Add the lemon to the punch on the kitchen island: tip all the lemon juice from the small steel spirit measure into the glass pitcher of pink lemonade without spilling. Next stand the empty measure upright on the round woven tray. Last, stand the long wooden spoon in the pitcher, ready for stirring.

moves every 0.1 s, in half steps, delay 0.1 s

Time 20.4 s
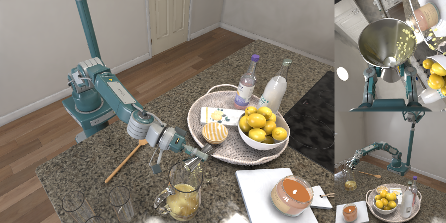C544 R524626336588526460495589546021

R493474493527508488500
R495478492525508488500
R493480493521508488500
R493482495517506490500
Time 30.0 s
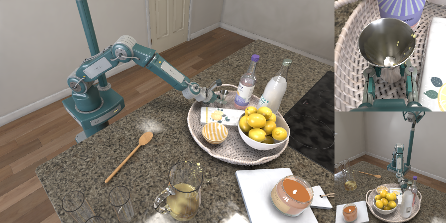C544 R572682459588545516517501401025

hold
R496494500500500500526
R496490500
hold
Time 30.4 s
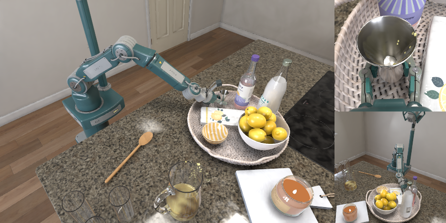C544 R572682459588545516517501401034

hold
R496494500
R492492499
R484488497
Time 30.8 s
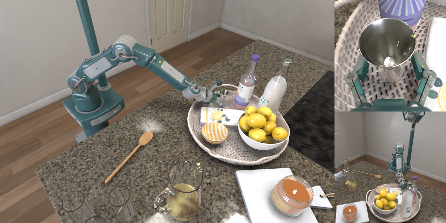C544 R572681459588545516517501401056

R476484496
R470480497
R463474495
R459468494
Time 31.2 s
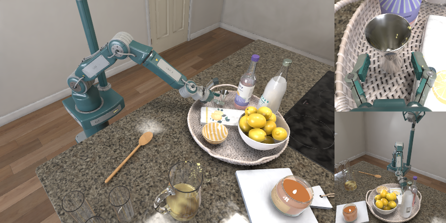C544 R567678458588545515517501401056

R459462494
R461460493
R463456493
R467452495
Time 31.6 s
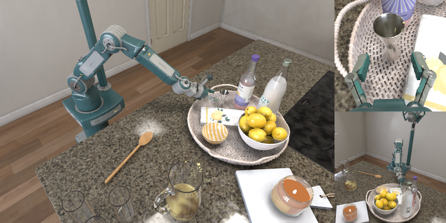C544 R559671457588545515517501401056

R472450497
R476454498
R482460498
R488470499
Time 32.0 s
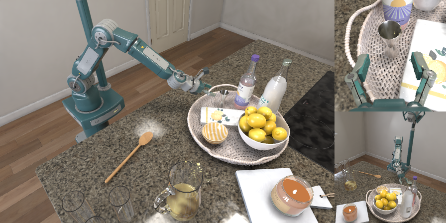C544 R553661456588545515517501401056

R492478499
R494486501
hold
hold
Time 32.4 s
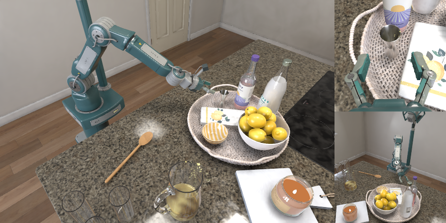C544 R552658456588545515517501401056

hold
R498496498
R497494486500504498500
R497492462502514498500
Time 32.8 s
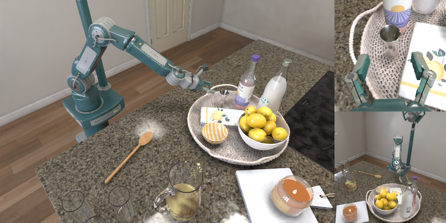C544 R552658455588545515517501401056

R494488434502524500500
R490486409502534500500
R480484385502542500500
R467484362504552500500
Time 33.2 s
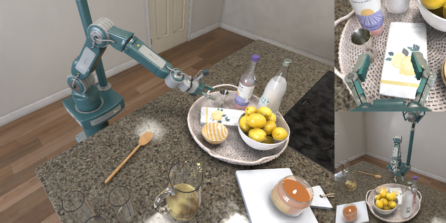C544 R551656439590544498497502400056

R452484346506560501500
R433488333510566503500
R412490327514570505500
R390496327517576507500
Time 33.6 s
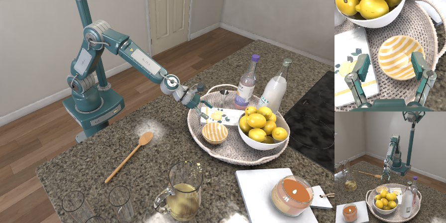C544 R540654406580547463454508411056

R369500335521578510500
R352506353527578512500
R340514376533576511500
R334518401537574511500
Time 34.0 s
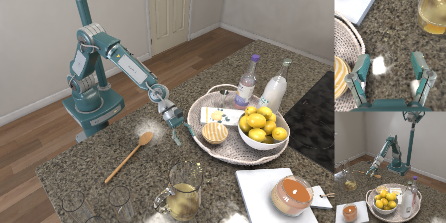C544 R512656372546562436414515452056

R337520428541570510500
R341522452545566508500
R355520475547560506500
R371514494547554504500
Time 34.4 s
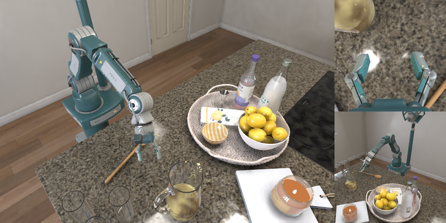C544 R479662358511583445401516504056

R388508506546546502500
R405504515546540498500
R424498521542534496500
R438494522536528495500
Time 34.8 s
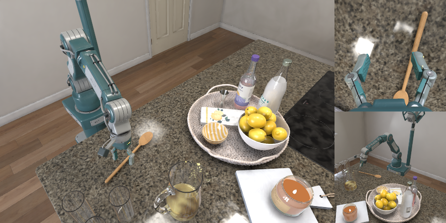C544 R457664359498597474409508540056

R452490520532520495500
R464490519526516494500
R475492516520512494500
R483492510512506497500
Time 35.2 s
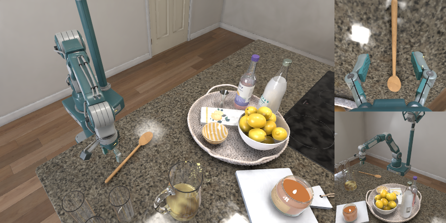C544 R447662363499600495416502554056

R490494505506502499500
hold
R500498502
hold
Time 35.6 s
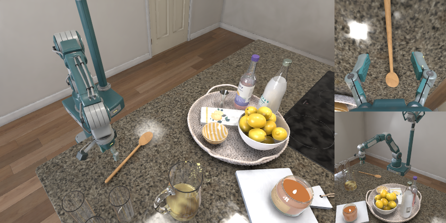C544 R446662364500600499417500556056

hold
hold
R498500500500500500494
R496506498500500500488
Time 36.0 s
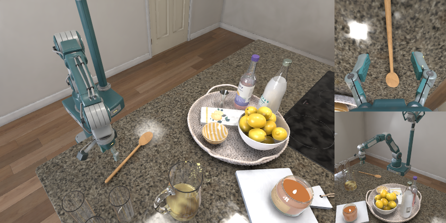C544 R446662364500600499417500556056

R496516498
R496524496500500500490
R495530494
R495536494500500500493
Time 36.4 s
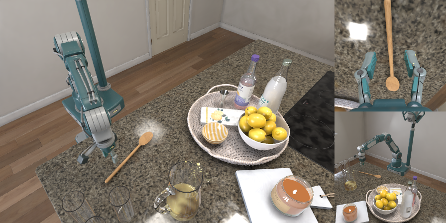C544 R445666363500600500417500556038

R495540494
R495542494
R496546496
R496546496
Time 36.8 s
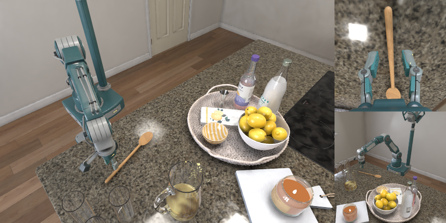C544 R445676361500600500417500556032

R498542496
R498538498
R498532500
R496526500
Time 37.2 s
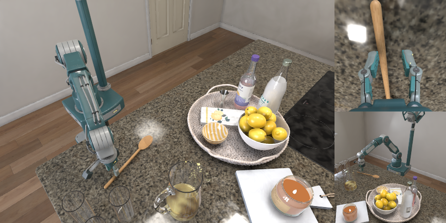C544 R444686360500600500417500556032

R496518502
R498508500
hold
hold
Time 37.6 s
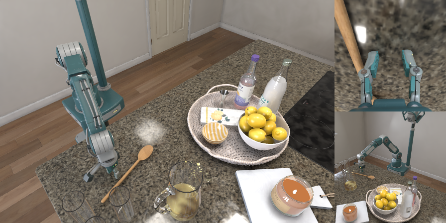C544 R444689360500600500417500556032

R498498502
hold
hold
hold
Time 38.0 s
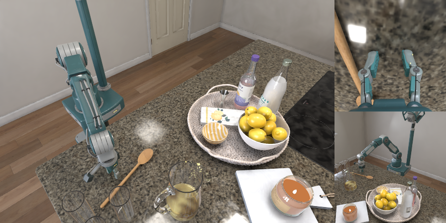C544 R444690360500600500417500556032

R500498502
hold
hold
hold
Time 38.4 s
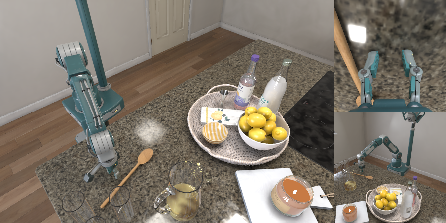C544 R444690360500600500417500556032

R500494502
R500492502498500502500
R498486502494502503500
R498480500492502505500
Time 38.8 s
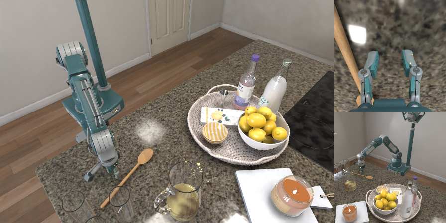C544 R445689360499600499417500556032

R500474496491500507500
R501472490489500507500
R503472486485500509500
R504472480483500512500
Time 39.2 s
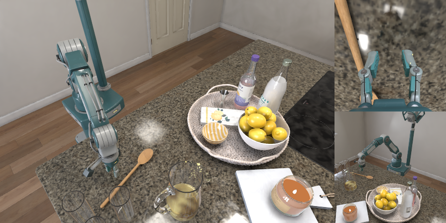C544 R445684359494599491417500556032

R506474473479502514500
R505480467477502516500
R507490463477500516500
R507500461481500514500
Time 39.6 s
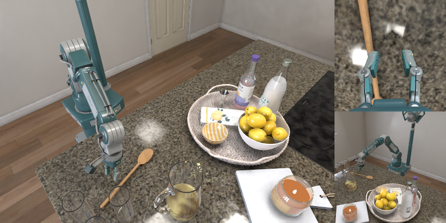C544 R446680352484596476418500557032

R505508463485502509500
R503512468489500507500
R501516472
R500520476
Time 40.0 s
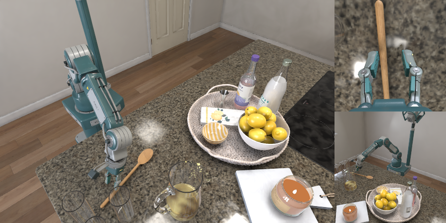C544 R447682344477592467418500557032

R496520482
R495520488
R497518490
R497516494
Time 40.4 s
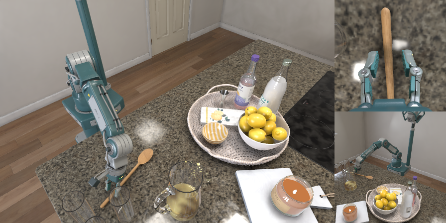C544 R447687341477592467418500557032

R498508496
R498502498
hold
hold
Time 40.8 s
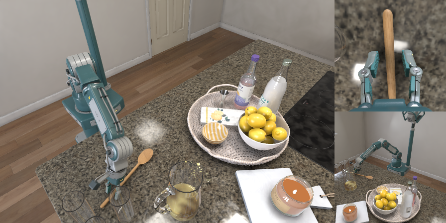C544 R447689340477591467418500557032

R498504502500502500490
R498506502500502500490
R498506502500500500490
R498506500500500500477
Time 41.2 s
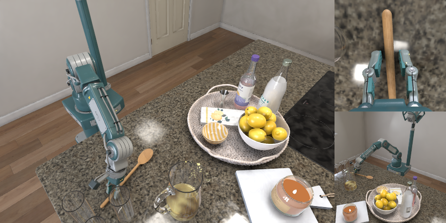C544 R447689340477591466418500557022

hold
hold
hold
hold
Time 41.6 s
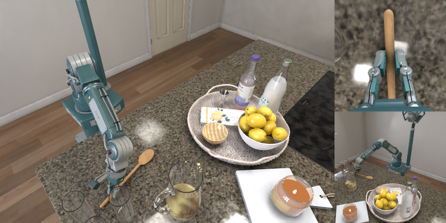C544 R447689340477591466418500557011

hold
R498502502
R498498502
R498486504
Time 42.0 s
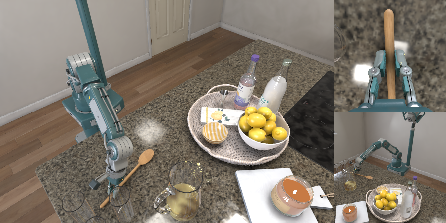C544 R447689340477591466418500557011

R501472506
R503460508500498500500
R503454510498498502500
R505452514496498502500
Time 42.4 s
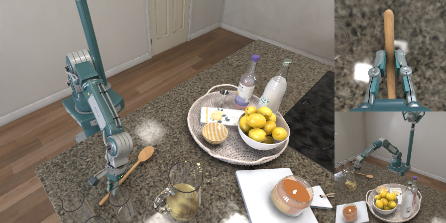C544 R448683341477591466418500557011

R505450516494498505500
R503452516492498505500
R501454514492498505500
R501460514
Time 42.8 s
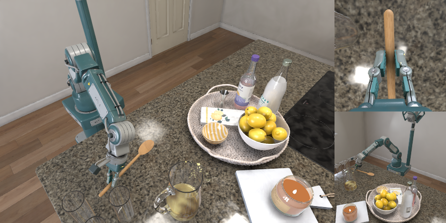C544 R449674344475589461417500555011

R501466512498500502500
R501476510
R501484506
hold
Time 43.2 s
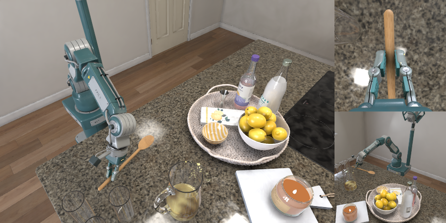C544 R449668346473588460417500555011

hold
R498498502
hold
R498496502
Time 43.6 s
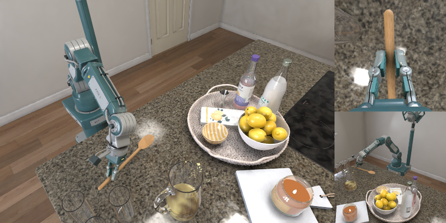C544 R449667346473588460417500555011

R498492502498500500500
R498488502494500503500
R500480504490500505500
R501472506489500507500
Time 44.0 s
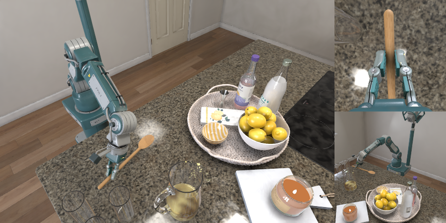C544 R449666346472586457417500555011

R501462508485500509500
R499456510483498512500
R501450510479496514500
R503444510477496516500
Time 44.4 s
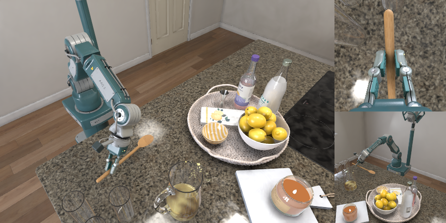C544 R450657348466576445416501554011

R505440514475496516500
R505436516473494516500
R507436515471492517500
R507434513471492517500
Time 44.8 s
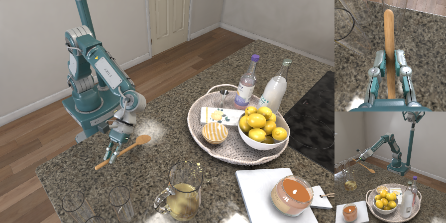C544 R451646350461562432414500551011

R507434511471490517500
R511432511471490515500
R511434511471488515500
R513434511471488515500
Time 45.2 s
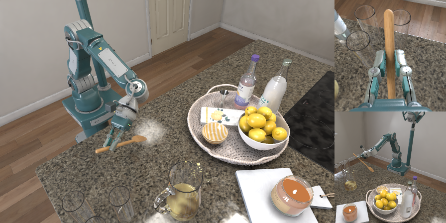C544 R454630353461538416410501543011

R513434511471488513500
R513434511471488513500
R515436511473486510500
R519436510473484510500
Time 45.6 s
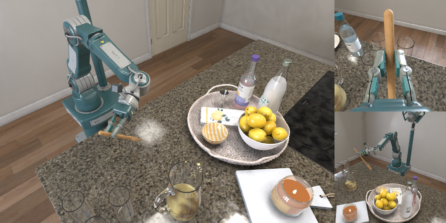C544 R457618355465519408406500535011

R521436510473484509500
R521436510473486509500
R525438510473486509500
R527438510472486507500
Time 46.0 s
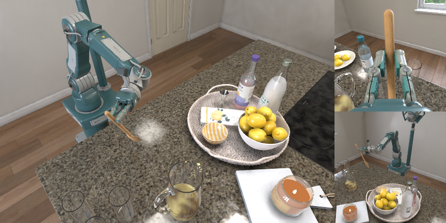C544 R462605357475498403403500525011

R529440507472486505500
R531440505472484505500
R534440503474484504500
R536442503474486504500
